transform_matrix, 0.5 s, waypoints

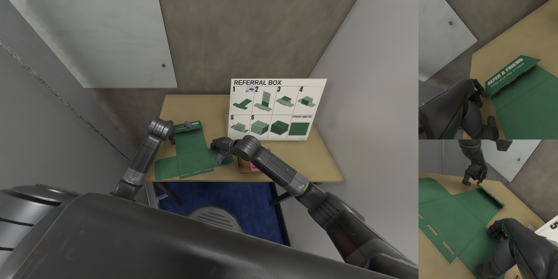R 387 57 817, -8 12 -99, 72 69 3, 71, tips 14 3 124, 21 89 125, 4 89 125, -13 90 122, -28 92 108. L 429 304 829, 0 0 -100, -88 -47 0, 29, tips 16 -17 107, 16 -77 107, 6 -44 75, -10 -40 66, -21 -39 60. Base. Head 14 55. Camera 64 18 1421, 55 14 -83, 24 -97 0
right matrix: -0.687 0.722 -0.081 0.387 0.712 0.691 0.125 0.057 0.146 0.028 -0.989 0.817; gripper: 0.071; thumb: 0.014 0.003 0.124; index: 0.021 0.089 0.125; middle: 0.004 0.089 0.125; ring: -0.013 0.090 0.122; little: -0.028 0.092 0.108
left matrix: 0.471 -0.882 -0.002 0.429 -0.882 -0.471 -0.001 0.304 0.001 0.002 -1.000 0.829; gripper: 0.029; thumb: 0.016 -0.017 0.107; index: 0.016 -0.077 0.107; middle: 0.006 -0.044 0.075; ring: -0.010 -0.040 0.066; little: -0.021 -0.039 0.060
base: 0.000 0.000 0.000
head: 0.245 0.960

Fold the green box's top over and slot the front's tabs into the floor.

right matrix: -0.685 0.724 -0.085 0.384 0.713 0.689 0.129 0.056 0.152 0.027 -0.988 0.803; gripper: 0.068; thumb: 0.015 0.006 0.125; index: 0.021 0.088 0.125; middle: 0.005 0.089 0.125; ring: -0.012 0.090 0.122; little: -0.028 0.093 0.108
left matrix: 0.461 -0.881 0.107 0.469 -0.855 -0.473 -0.213 0.360 0.238 0.007 -0.971 0.855; index: 0.016 -0.077 0.108; middle: 0.006 -0.044 0.074; little: -0.021 -0.039 0.059
